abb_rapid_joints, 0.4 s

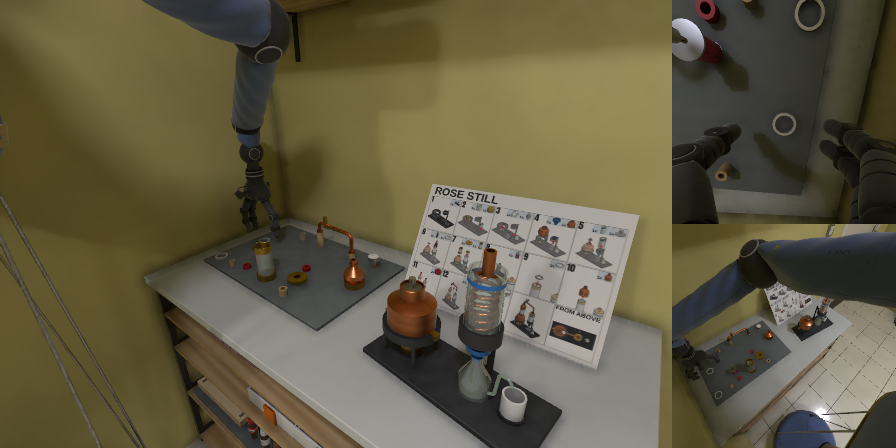R joints 75 -8 -118 57 -61 1 70, 773 209 64, 0 0 -100, 0 100 0, 106, tips 0 -68 177, 15 61 178, -15 60 178. Torso joints 936. Base. Camera 102 -747 535, 68 62 -38, 65 -75 -5
MoveAbsJ [75.2,-8.1,-117.8,57.4,-60.8,0.5,69.5], vmax, fine, tool0;
g_MoveTo 106.0;
Set_thumb [0.0,-68.3,176.8];
Set_index [15.2,60.5,178.3];
Set_middle [-15.2,59.8,178.1];
Set_torso [936.3];
Set_base [0.0,0.0,0.0];

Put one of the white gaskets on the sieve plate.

MoveAbsJ [74.9,-8.2,-117.9,57.1,-60.6,0.3,69.4], vmax, fine, tool0;
g_MoveTo 76.5;
Set_thumb [0.0,-54.9,176.8];
Set_index [15.2,42.3,171.8];
Set_middle [-15.2,40.8,169.5];
